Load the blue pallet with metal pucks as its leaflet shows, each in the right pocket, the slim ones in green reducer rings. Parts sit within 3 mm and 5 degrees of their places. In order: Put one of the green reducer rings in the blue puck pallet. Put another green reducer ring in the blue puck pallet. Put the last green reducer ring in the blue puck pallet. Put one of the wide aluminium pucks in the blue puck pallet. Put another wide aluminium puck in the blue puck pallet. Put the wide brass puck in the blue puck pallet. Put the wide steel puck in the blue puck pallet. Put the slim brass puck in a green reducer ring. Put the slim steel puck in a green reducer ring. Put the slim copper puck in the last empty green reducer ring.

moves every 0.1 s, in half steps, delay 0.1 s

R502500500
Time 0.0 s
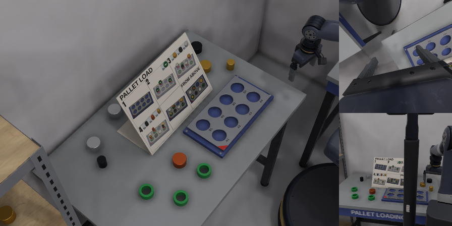C554 R621846549500600500423500437110e688756508

B500502500
B501506501
B502513502
B503520503
B504526504
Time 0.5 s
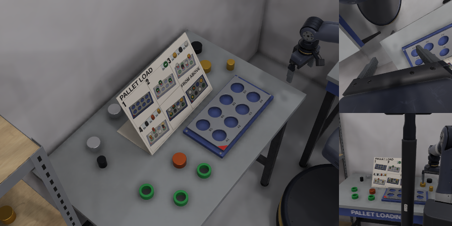C554 R618846547500600500423500436110e685756506

B505532505
B506538506
B506544507
B507549508
B508553509
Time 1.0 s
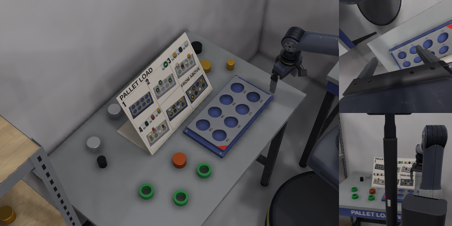C554 R599846534500600500424500435110e668756496

B509557509
B509560509
B509564510
B509567511
B510569511
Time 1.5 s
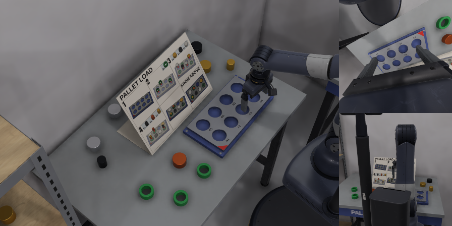C554 R565846510500600500427500432110e634756473

B511571511
B510571511
B510570511
R502498500 B510570512
B510569511
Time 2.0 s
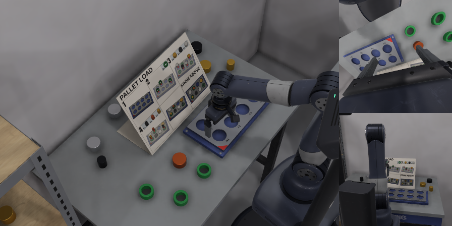C554 R534846486500600500430500429110e608756455

B510568511
B510565510
B509562510
B508559509
B508555509
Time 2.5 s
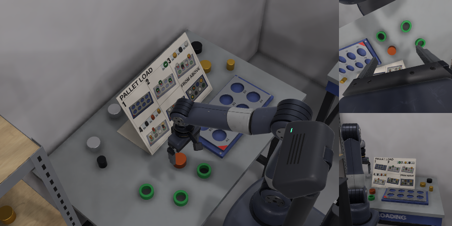C554 R503846460500600500433500426110e578756431

B508551508
B507546507
B506541506
B505535506
B504528505
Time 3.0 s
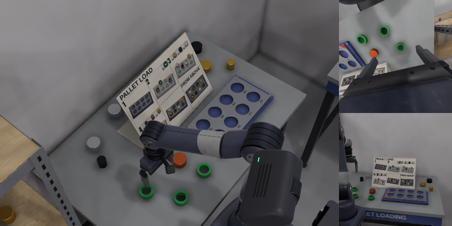C554 R482846441500600500435500424110e556756413

B503522504
B503516503
B502510501
hold
hold
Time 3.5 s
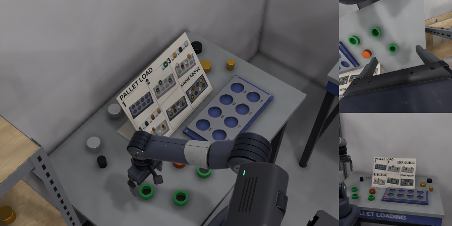C554 R474846434500600500435500424110e547756406

hold
hold
hold
hold
R500510506500500500466
R499522512
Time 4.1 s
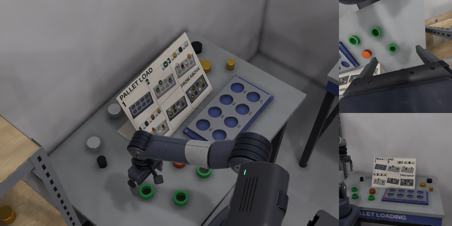C554 R474846434500600500436500424110e547756406

R497536518
R493550522
R490562529
R490572537
R489578539
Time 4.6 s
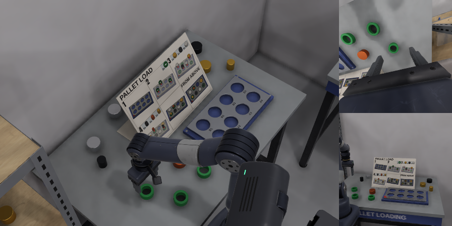C554 R472860440500600500436500424076e539757410

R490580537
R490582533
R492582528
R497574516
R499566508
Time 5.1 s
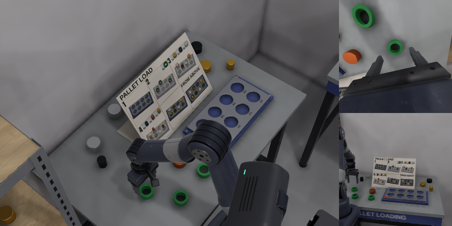C554 R469883449501600500435500424076e523763420

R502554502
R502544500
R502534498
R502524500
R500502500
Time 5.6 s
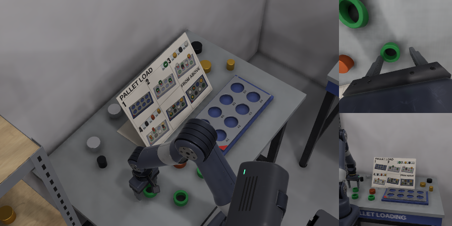C554 R469894450501600501436501424076e514768425

hold
hold
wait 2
R502488500
R504476500
R514468507
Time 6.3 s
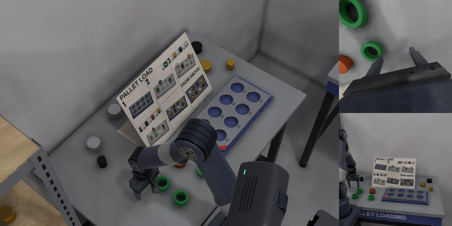C554 R469894450500600500435500424076e514768425

R525470514
R539482521
R549496525
R547504525
R539504523
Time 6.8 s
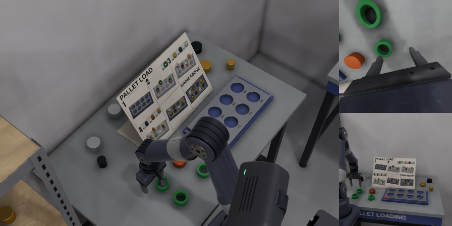C554 R477888454500600500436500424076e522764424

R529502516
R521500511
R512500507
hold
R502500500
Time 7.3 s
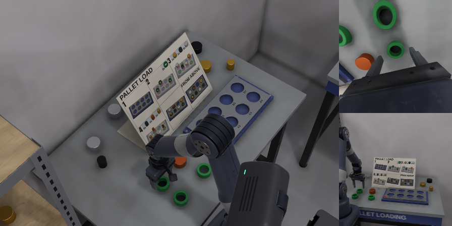C554 R484889458500600500435500424076e525764426

hold
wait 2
R500508498
R502518498
R502524500
R502526500
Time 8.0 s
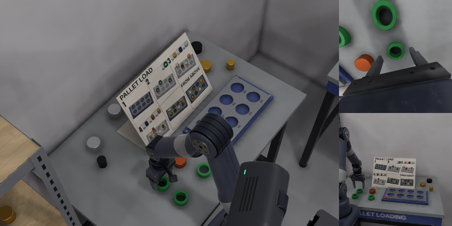C554 R484891458500600500436500424076e524764427

R502524500
R502518500
R502510500
hold
hold
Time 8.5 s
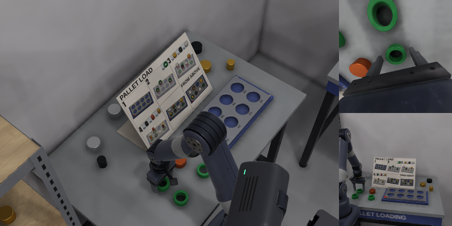C554 R484897458500600500436500424076e520767430

R502498500500500500464
hold
hold
hold
hold
hold
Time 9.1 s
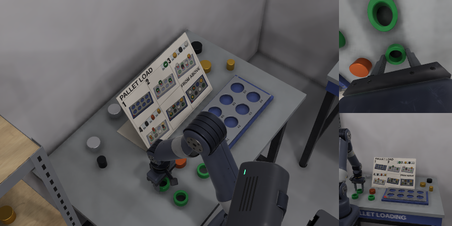C554 R484897458500600500435500424056e520767430

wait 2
R500488500
R502474500
R502456500
R504444502
R513436511
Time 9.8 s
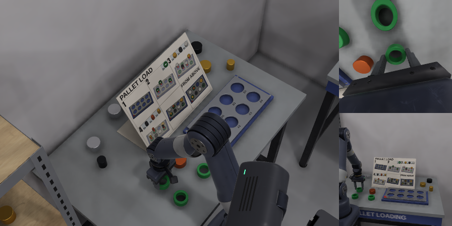C554 R484891458500600500436500424055e524764427

R527436524
R547458541
R563486554
R570498563
R572500565
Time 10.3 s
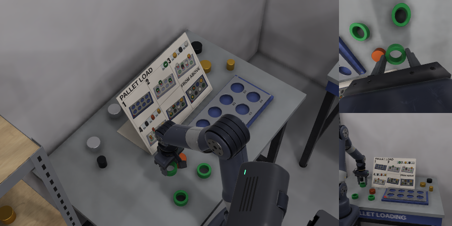C554 R494879466500600500436500424055e535760423

R570500563
R570500563
R572500563
R572500563
R572498563
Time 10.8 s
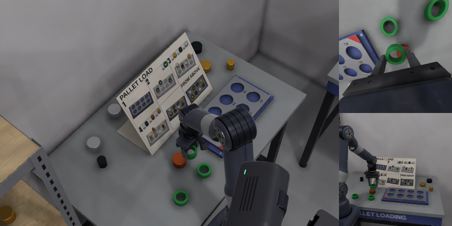C554 R513879483500600500435500424055e541761430

R572500563
R568500562500498500500
R564502560
R559502554
R549506543
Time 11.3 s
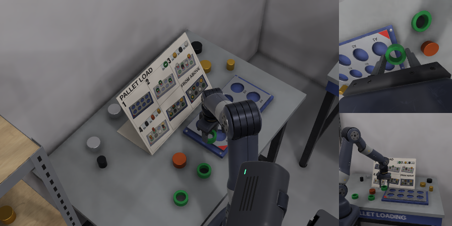C554 R532879500499600499436499423055e546764439

R536516530
R525524520
R513524509
R504522502
R500514500
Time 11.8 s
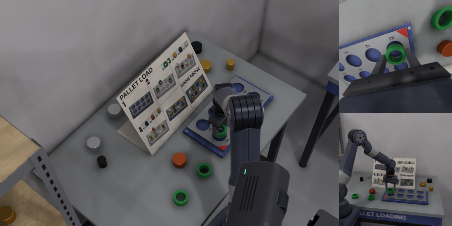C554 R542883508500600500436499423055e549767447

hold
hold
hold
hold
R500506498
R500512498
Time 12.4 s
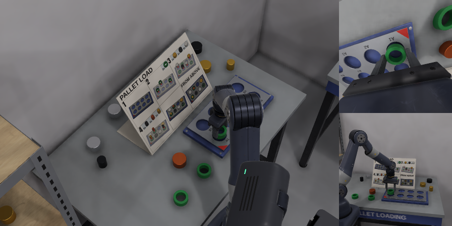C554 R542885508500600500436500423055e549768448

R500514500
R500512500
R500512498
R500510498
R500508500
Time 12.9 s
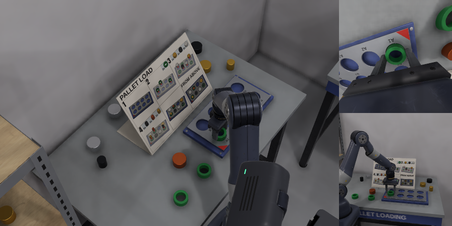C554 R542889508500600500436500423055e548769450

R500508500
R500506498
R500504498
hold
hold
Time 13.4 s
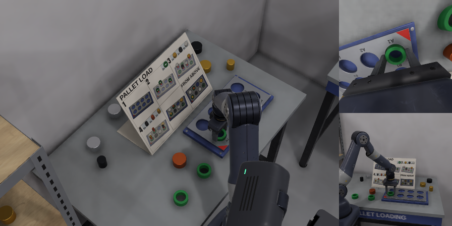C554 R541891508500600500436500423055e548770452

hold
R502500498500500500519
hold
hold
hold
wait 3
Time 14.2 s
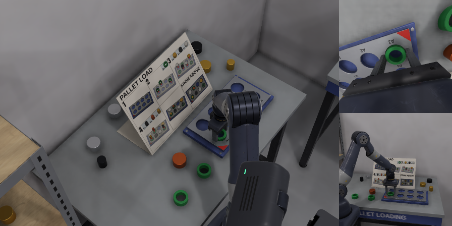C554 R542891508500600500436500423061e548770452

hold
R500494500
R498486500
R498478498
R500474498
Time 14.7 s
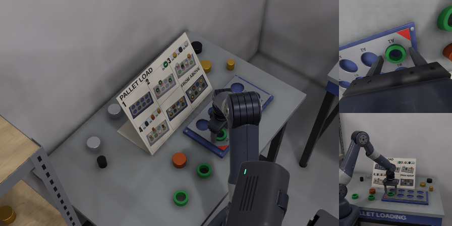C554 R541890508500600500436500423074e548770451

R502478500
R502490500
hold
R500498500
hold
R496498494500500500503
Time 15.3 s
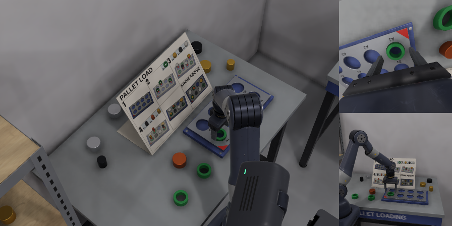C554 R542886508500600500436500423074e549768448

R491498483
R482496469
R475494456
R466494444
R458492431
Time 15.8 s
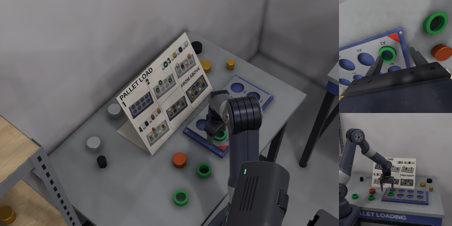C554 R537885501500600500436500423077e547766444

R453492423500502500500
R451492419
R451496419
R451502417
R451504417
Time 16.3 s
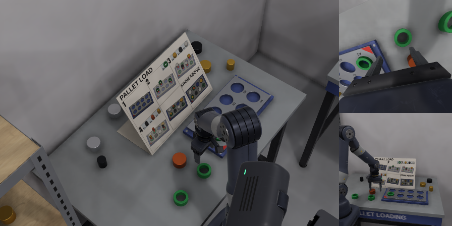C554 R523883479500600500435500424077e544761430

R453506417
R453510419
R455514423
R456514429
R462512435
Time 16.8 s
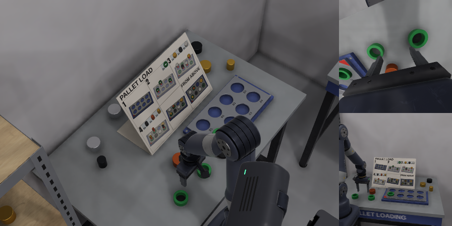C554 R510886457501600500436501424077e541758420

R468510444
R473508454
R478508465
R484506473500500500500
R491502483
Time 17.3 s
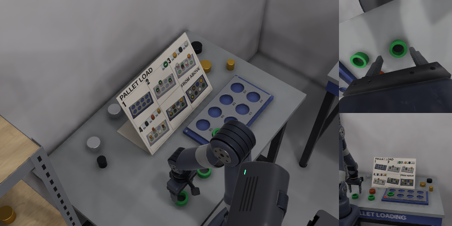C554 R502889443501600500435501424077e537758416

R496500494
hold
hold
R500500500
R500504500
R502512500
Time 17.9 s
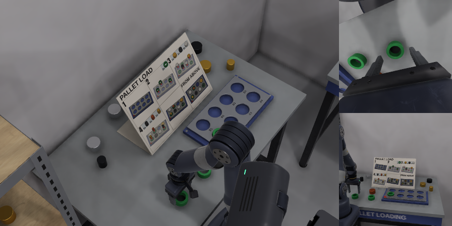C554 R501889442500600500435501424077e537758416

R502522502
R502528502
R500528502
R500522500
R502514500
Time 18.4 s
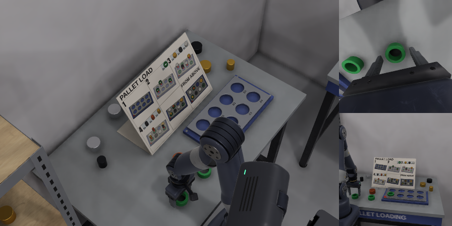C554 R501896443501600500436501424077e531761420

hold
hold
R500498500500500500463
hold
hold
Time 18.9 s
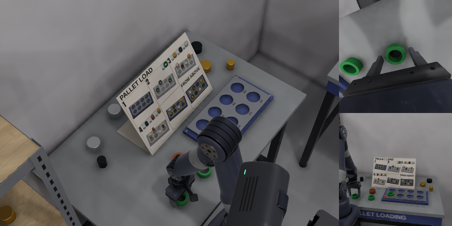C554 R501897443501600500436501424069e529761422

R502500500
hold
hold
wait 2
R502488500
R502474500
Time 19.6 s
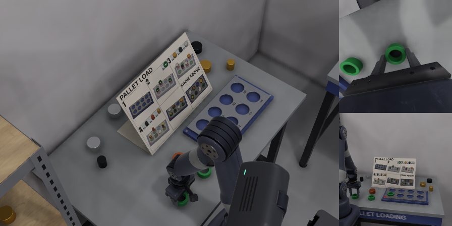C554 R501897442501600500436500424055e529761422

R500456500
R502442504
R509434521
R517438541
R526462564
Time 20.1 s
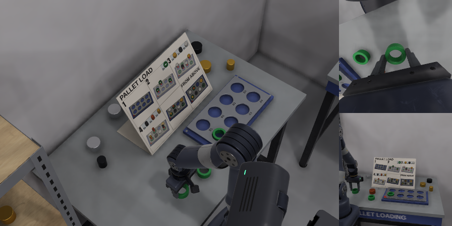C554 R503882446500600500436500423055e541757413

R531488582
R534498592
R536500592
R536500592502500500500
R536500592
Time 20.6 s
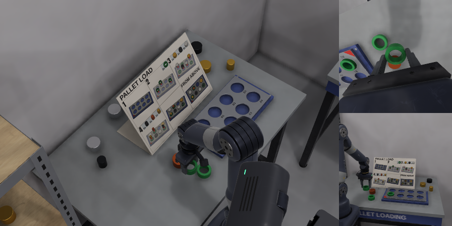C554 R512879468500600500436500424055e543758419

R536500592
R536500592
R534500592
R534500590
R534500590
